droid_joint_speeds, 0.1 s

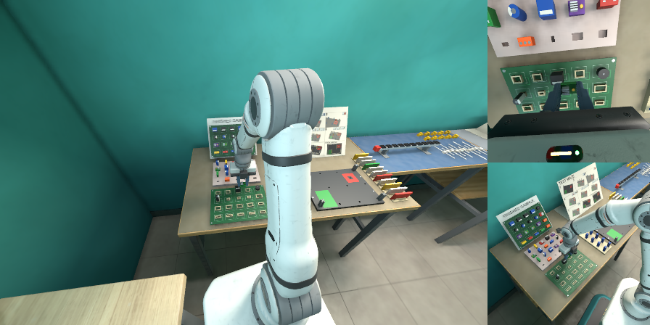R joints 2 20 121 0 39 8, 496 -16 880, 1 0 -100, -18 -98 0, 27. Torso joints 431. Camera 4 126 1470, 71 -21 -67, -29 -96 0

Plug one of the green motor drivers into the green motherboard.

[-0.25, -0.22, 0.62, 0.00, -0.41, 0.25, 1.00, 0.000]
